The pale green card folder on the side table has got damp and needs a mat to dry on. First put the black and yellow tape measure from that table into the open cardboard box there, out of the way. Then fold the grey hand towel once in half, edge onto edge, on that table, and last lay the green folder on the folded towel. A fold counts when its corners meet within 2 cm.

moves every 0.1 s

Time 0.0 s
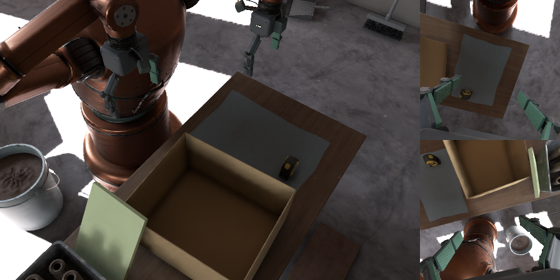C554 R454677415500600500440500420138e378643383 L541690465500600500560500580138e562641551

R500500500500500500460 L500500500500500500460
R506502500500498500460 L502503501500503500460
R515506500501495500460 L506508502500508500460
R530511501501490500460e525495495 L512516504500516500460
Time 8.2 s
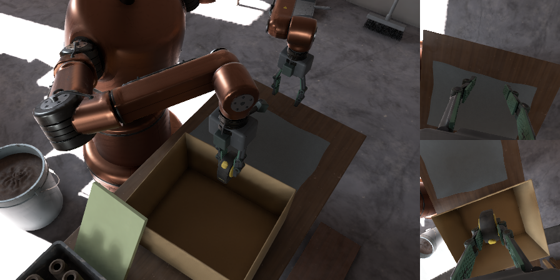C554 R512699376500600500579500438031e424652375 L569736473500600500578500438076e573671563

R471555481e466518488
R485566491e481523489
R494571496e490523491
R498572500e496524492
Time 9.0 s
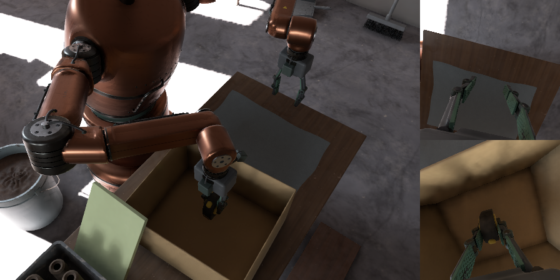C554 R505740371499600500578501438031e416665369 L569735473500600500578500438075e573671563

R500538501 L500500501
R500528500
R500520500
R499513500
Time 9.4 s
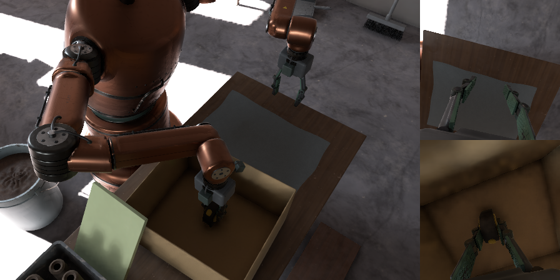C554 R505751372499600500579501438031e416670368 L569736474500600500578500438076e573671563

hold
hold
hold
hold
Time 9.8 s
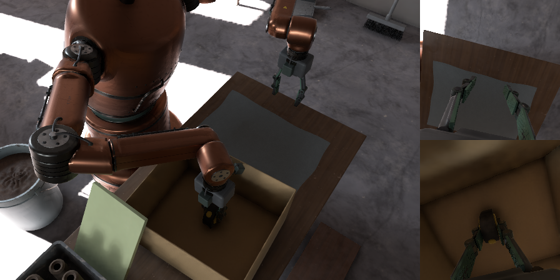C554 R505753372500600500579500438031e416671368 L570736474500600500578500438076e573671563

R500500500500500500540 L496506496
R500500500500500500540 L492513491
R500500500500500500540 L489520486
R499498500500500500538 L488523484
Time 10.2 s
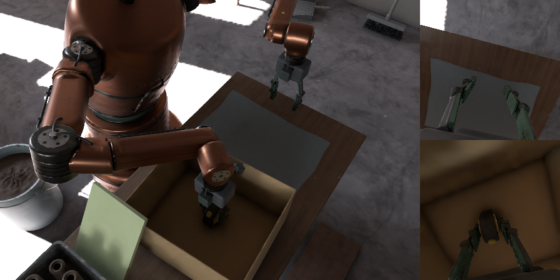C554 R505753372500600500579500438051e417671368 L567740471500600500578500438075e573672561

R499489500 L489521487
R499475501e497488502 L492517491
R500458501e497480504 L495511495
R501443501
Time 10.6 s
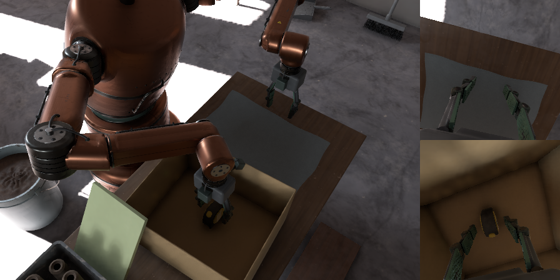C554 R505745372500600500579500438076e416668368 L565745468500600500578500438076e574676557

R500433500
R500428500
R499427500
R501428503500500500500e502477508
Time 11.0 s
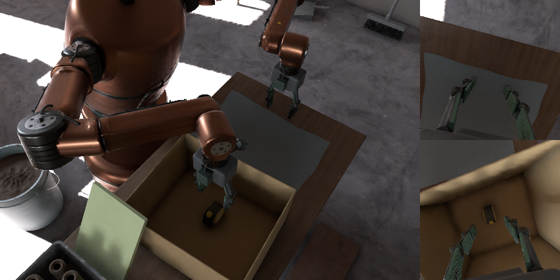C554 R505723371500600500578500438076e415661370 L565746468500600500578500438075e574676557

R508434516e510475510 Le500497501
R516444533499500499500
R525459550499499499500
R529473559499499499500 L500500501
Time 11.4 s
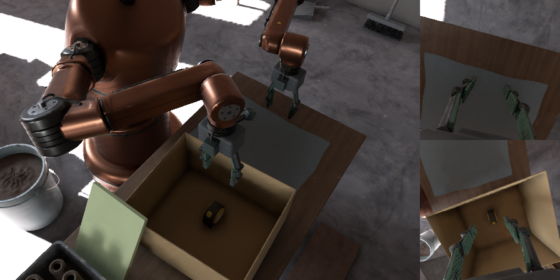C554 R510706382502600499579498438076e419654373 L565745468500600500578500438076e574676557

R532488564499498499500e539488513
R532501566498498499500e540490514
R529519563498498500500e540494514
R525535557498499501500e540502512
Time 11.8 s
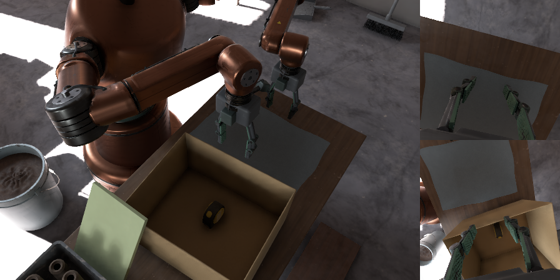C554 R520706402502600497580497440076e432650377 L565745468500600500578500438076e574675557

R518551547498500503500
R514561538498501504500
R509565530498501504500
R506565524498501503500e529525504
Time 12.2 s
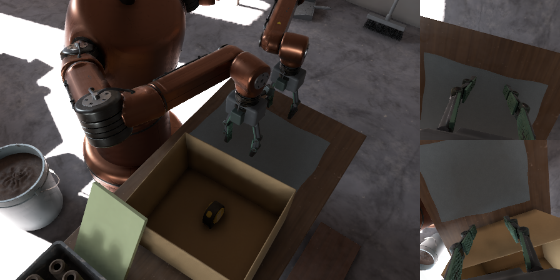C554 R525725414497600494579499439076e445655380 L565746468500600500578500438076e574675557

R503560517498501503500e523523503
R502553511498502502500e518521502
R501541506e513518501
R500530503499501501500e508513500
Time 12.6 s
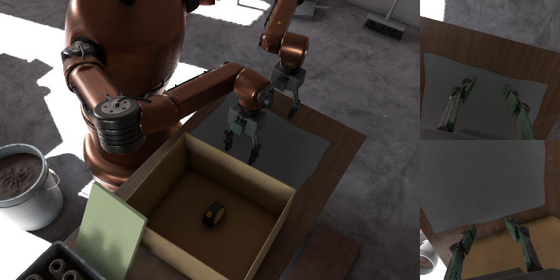C554 R526742417494600492578500438076e451662381 L565746468500600500578500438076e574675557

R499518501
hold
hold
hold
hold
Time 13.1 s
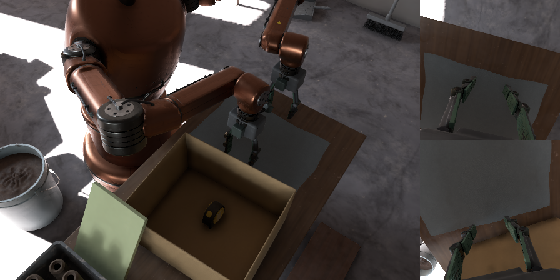C554 R526745418493599492578500438076e453664381 L565745468500600500578500438076e574675557

R501509499 L501509499
R502518499501500499500 L501518498
R503526499 L502526498
R503529499 L502529498500500499500
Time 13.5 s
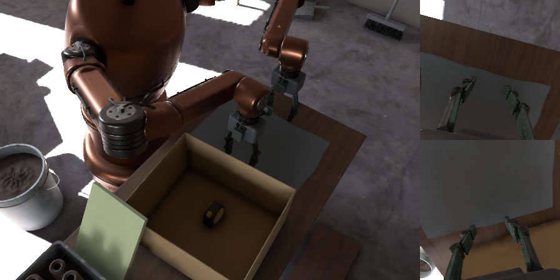C554 R527750417494600493578500438076e453666380 L565750467500600500578500438075e574678556

R502525500501500499500 L502525498
R501520500 L501521499
R501516500 L500516499
R500513500 L500513500
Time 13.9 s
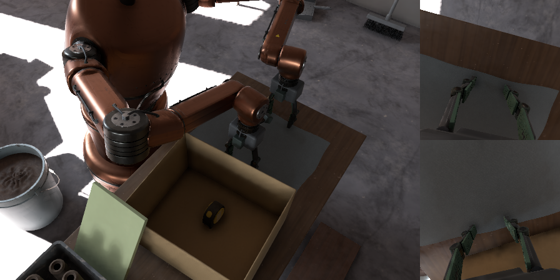C554 R527757417494600493578500438076e454671380 L566757467501600500578500438076e575682555

R500509501 L500509501
hold
R499503500
hold
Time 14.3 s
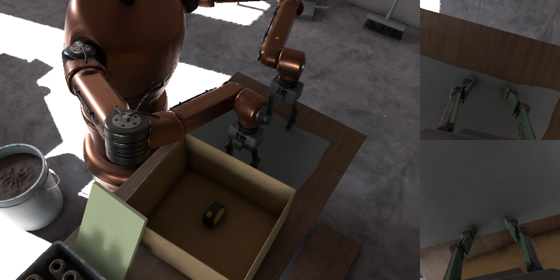C554 R527759417495600493578500438076e454672380 L566759467501600500578500438076e575683555

hold
R499504500500500500490 L499504500500500500490
R499504500500500500490 L500504500500500500490
R499504500500500500490 L500504500500500500490
R500505500499500500490 L500505500500500500490
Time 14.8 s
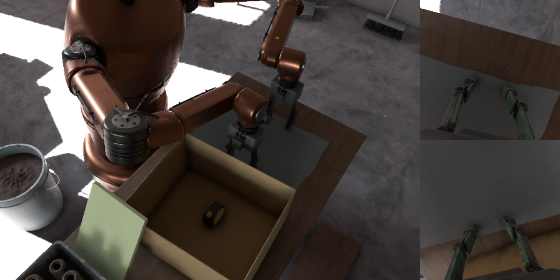C554 R527758417495600494578500438067e454672379 L566759467500600500578500438067e575683555

R500505499499501500490 L500505501500500500490
R500506499499501501490 L500506501500500500490
R500506499499501500490 L500506501500500500490
R499506499499500500490 L500506501500500500490
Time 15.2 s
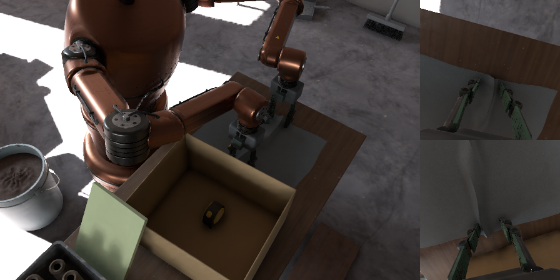C554 R528758417495600494578500437050e454672380 L566758467500600500578500438052e575683555

R499507499499500500490 L500506501500500500490
R499507499500500500490 L500507501500500500490
R499507498499500500490 L500507500500500500490
R499507499499500500490 L500507500500500500490
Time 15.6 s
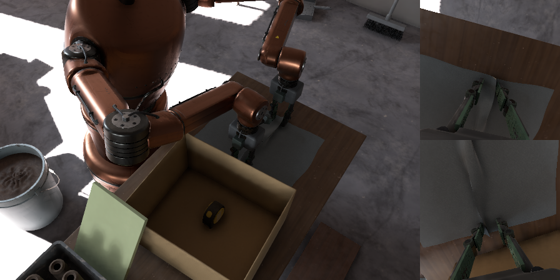C554 R527758418495600494578500438033e454672379 L566758467500600500578500438033e575683555

R499507499499500500490 L500507500500500500490
R499507499499500501490 L500507501500499500490
R499506498499500501490 L500506501500499500490
R500506498499500500490 L501506501500500500490
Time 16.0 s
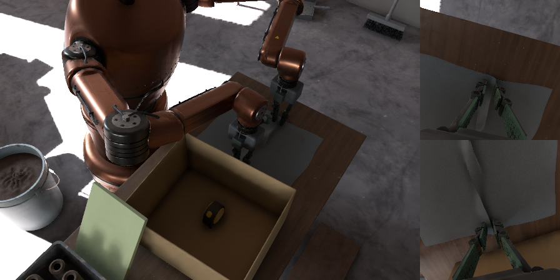C554 R527758418495600494578500438015e454672380 L565759467500600500579500438017e575683556

R500506498499500500492e501498501 L501506501500500500492
R499505498500500500494 L500505501501500500494
R498505498 L500505502501500500495
R499504499500501501495
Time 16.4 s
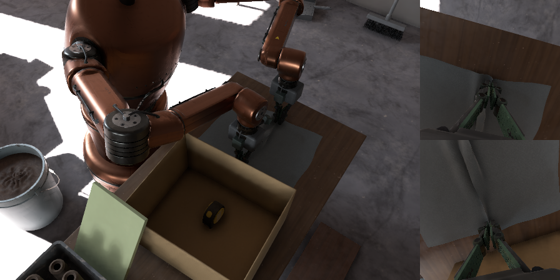C554 R527759418495600494579500438003e454671380 L566759466501600500578499438003e575683555

hold
hold
R499504499499500500500
R499501499e499504500 L499501501e499499501
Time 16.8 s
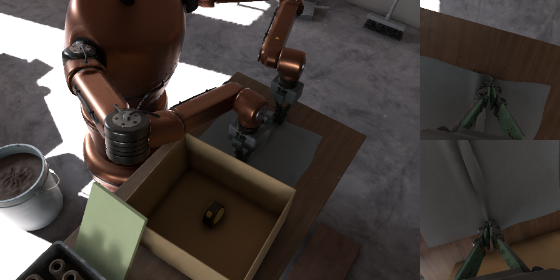C554 R527759418495600494578500438002e454671380 L566759466501600500578499438003e575683555

R499496499e497505499 L499495501e497499501
R499488499e495503501 L499488501500500500500e495496502
R499479499e494497503 L499479501e493492503
R499471500e492491505 L499471501e491487503
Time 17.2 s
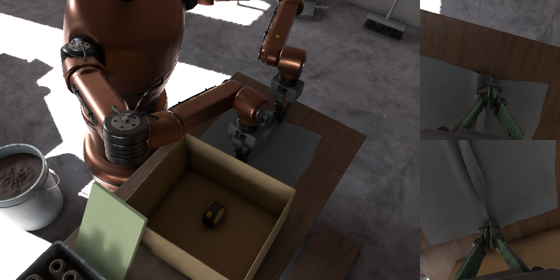C554 R527756417495600493578500438002e453672380 L566756467500600500578500438003e574682556

R500467500e492486507 L499466501e490483502
R500466500e492484508 L500466500500500499500e490480502
R500468500499500499500e493482508 L500468500e490479501
R499472500e493482508 L500472500e490480501
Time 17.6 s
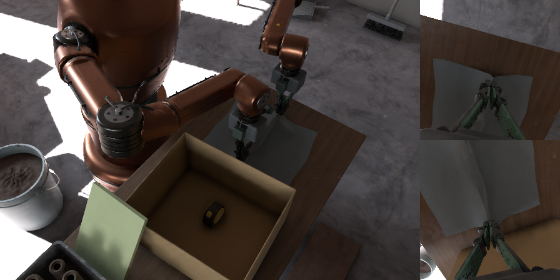C554 R527745417495600493578499438002e451667382 L566745467501600499578499438003e570676557

R499473501e494481509 L500473500e490479501
R500473500e495480510 L499473500e490478501
R500471500e495479510 L500470500e490477501
R500472500e495479510 L499472501e490477501
